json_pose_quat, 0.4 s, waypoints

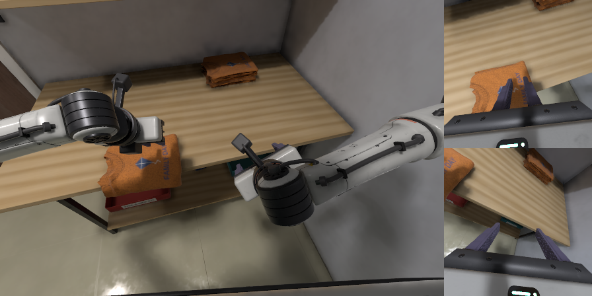R 435 -116 877, 72 -9 -69, 29 -86 42, 100. L 501 168 887, 54 -3 -84, 1 -100 4, 30. Base. Head -3 52. Camera 145 -4 1294, 62 -3 -78, -5 -100 0
{"right": {"position": [0.435, -0.116, 0.877], "rotation": [0.142, 0.891, 0.223, 0.369], "gripper": 0.100}, "left": {"position": [0.501, 0.168, 0.887], "rotation": [0.018, 0.960, 0.011, 0.279], "gripper": 0.030}, "base": [0.000, 0.000, 0.000], "head": [-0.052, 0.901]}

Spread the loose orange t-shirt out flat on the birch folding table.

{"right": {"position": [0.454, -0.073, 0.850], "rotation": [0.222, 0.760, 0.381, 0.477]}, "left": {"position": [0.516, 0.223, 0.881], "rotation": [-0.012, 0.945, 0.053, 0.323]}}
